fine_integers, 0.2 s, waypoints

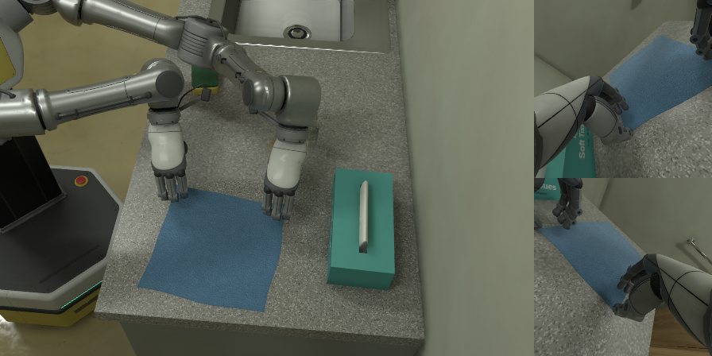R 611 232 34, 0 0 -100, 81 -59 0, 30, tips 15 28 134, 25 73 135, 6 74 135, -11 74 131. L 775 360 36, 0 0 -100, -62 78 0, 35, tips 14 -25 134, 25 -75 135, 6 -76 135, -11 -77 131. Camera 1247 -91 1003, -44 40 -81, 65 76 2
61139,23208,3433,-27968,-14243,-16,2955,1480,2765,13412,2476,7309,13513,641,7371,13513,-1122,7430,13135,77464,35987,3616,-10346,29644,-39,3467,1432,-2464,13390,2528,-7508,13549,630,-7594,13530,-1113,-7650,13132

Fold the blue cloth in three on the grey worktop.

61085,23212,3120,-27972,-14242,-6,2979,1459,2740,13415,2474,7315,13511,638,7354,13442,-1125,7425,13139,77462,35984,3259,-10354,29638,-44,3161,1432,-2564,13390,2527,-7435,13557,630,-7494,13530,-1113,-7394,13132
